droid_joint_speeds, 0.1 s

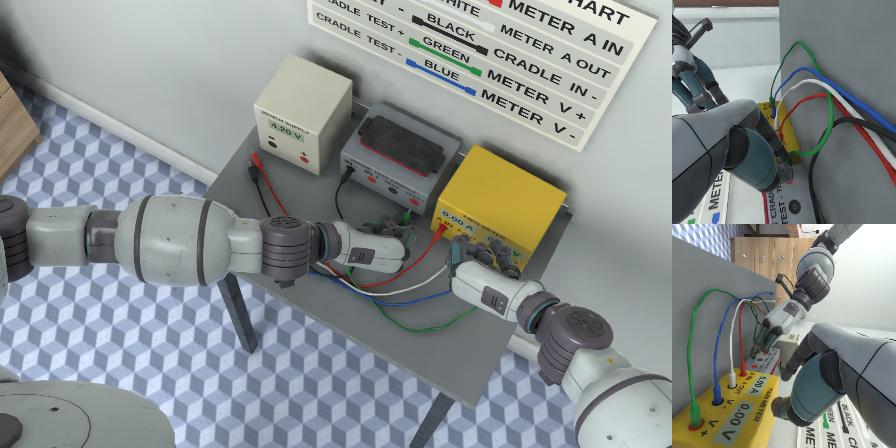R joints 103 66 -114 110 5 13 -2, 690 -191 154, 81 31 -50, -33 94 5, 16, tips 21 33 153, 23 83 155, 8 55 93. L joints 58 35 -70 107 4 -30 -20, 709 -49 50, 87 -3 -50, 1 100 -5, 0, tips 22 -46 153, 24 -71 156, 9 -56 78. Torso joints 510. Base. Camera 156 -221 1290, 36 20 -91, 49 -87 0

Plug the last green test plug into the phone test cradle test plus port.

[0.00, 0.00, 0.00, 0.01, 0.00, -0.01, 0.00, 0.86, 0.000, 0.000, 0.000, 0.000, 0.000, 0.000, 0.000, 0.000, 0.000, 0.05, 0.03, -0.05, -0.02, 0.07, 0.09, -0.04, 1.00, 0.000, 0.000, 0.000, 0.000, 0.000, 0.000, 0.000, 0.000, 0.000, 0.000, 0.000, 0.000, 0.00]
